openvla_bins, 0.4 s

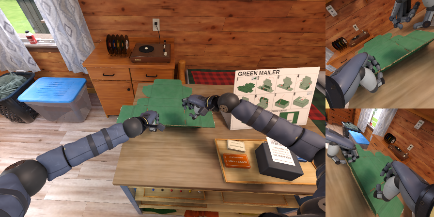R 119 20 712, -26 59 77, -52 -75 40, 16, tips 17 25 106, 17 68 108, 6 43 74, -10 40 66, -21 39 60. L -29 85 738, 26 53 81, -16 85 -51, 0, tips 18 -36 106, 19 -55 108, 6 -44 67, -10 -41 60, -22 -40 54. Base. Head -12 46. Camera 633, 0 -69 -72

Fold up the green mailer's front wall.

134 149 122 123 156 169 42 128 128 128 128 128 128 128 128 128 128 128 128 128 128 128 128 128 128 128 128 128 0 128 128 128 128 128 128 128 128 130 128 128 130 128 128 130 128 128 128 128 128
